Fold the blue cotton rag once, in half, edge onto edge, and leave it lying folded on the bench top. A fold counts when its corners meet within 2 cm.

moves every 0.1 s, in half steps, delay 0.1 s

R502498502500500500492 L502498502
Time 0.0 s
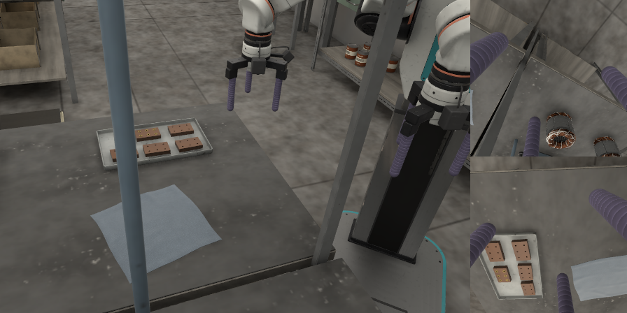C535 R519627489500600500592500460116e592507455 L592607406500600500592500460116e674494433

R494500491500510500500
R480504475500524500483e491520483
R465508457500532500500e482528479
R450514441500534500492e478542467
R443516432500534502500e476554461
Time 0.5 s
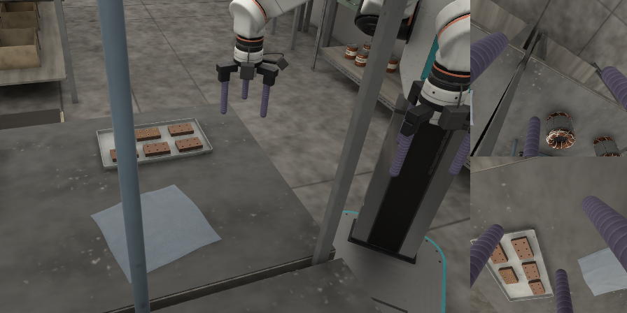C535 R511629480501600500580500441090e588513450 L592607406500600500592500460116e674494433

R442518430498534502491
R442520430498536502500 L504498501
R441522433498536500492
R443526434498534500500
R443532434498534502492
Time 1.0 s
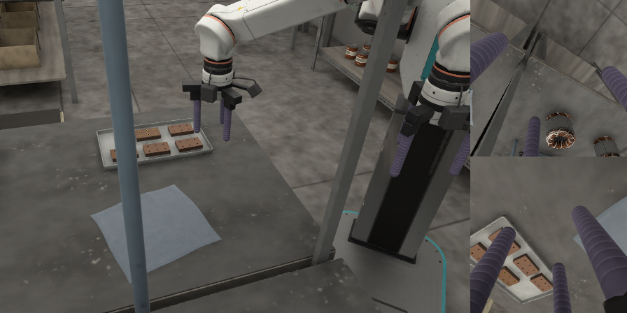C535 R494636461501600501556500417073e580529441 L592607406500600500592500460116e674494433

R447538438498534502500
R455544446498534502491
R470544462498536502500
R485538480498536502500e484546490
R493524493498524502500
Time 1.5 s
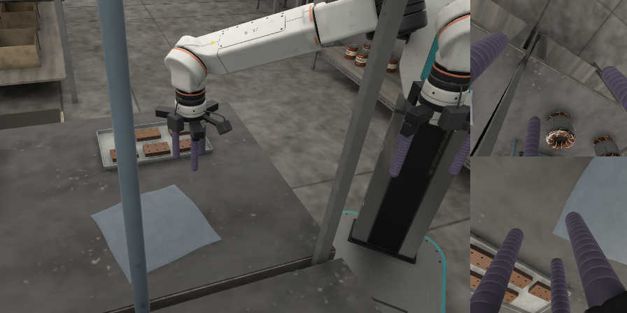C535 R483647449501600501528500404056e573544437 L592607406500600500592500460116e674494433

R500508498498510502500
R502498502
hold
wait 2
R502496502
R504494501
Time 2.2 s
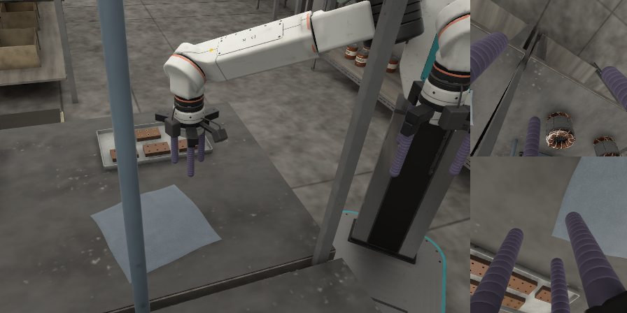C535 R483650449500600500521500402056e572547436 L592607406500600500592500460116e674494433

hold
hold
hold
R498518500
R494542499
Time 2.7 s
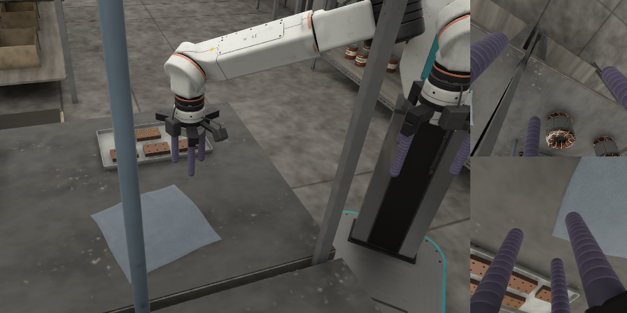C535 R483650449500600500521500402056e572548436 L592607406500600500592500460116e674494433

R491560497500498500500
R493564497
R498558498498498502500
R500544498498498502500
R502528500
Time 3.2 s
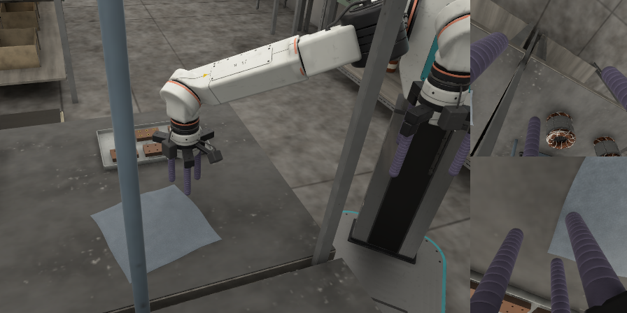C535 R481665448501600500522500402056e568557436 L592607406500600500592500460116e674494433

R502516502
R502506502
hold
R502506502
hold
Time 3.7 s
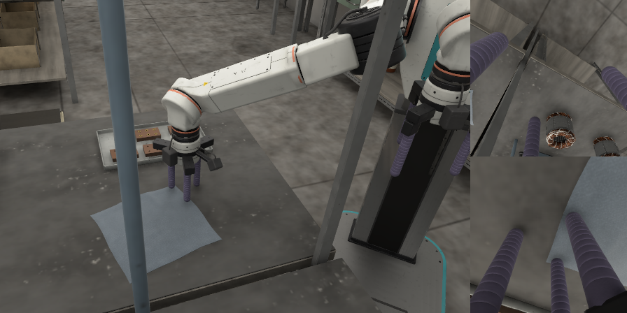C535 R480669448499600500522500403056e567559436 L593607406500600500592500460116e674494433

R502506502502500500490
R503504495502500500490
R503502491500500498490
R502502489500500498490
R502502488500500500490
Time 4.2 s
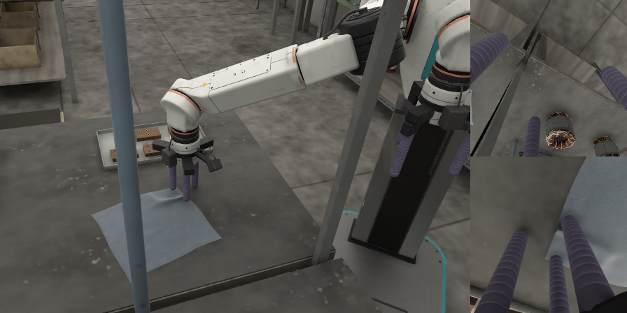C535 R480669446500600499522499402036e567560436 L592607406500600500592500460116e674494433

R504502487502500500490
R504502485500498500490
R504502485500498500490
R502502488500500500490
R502502488500500498490
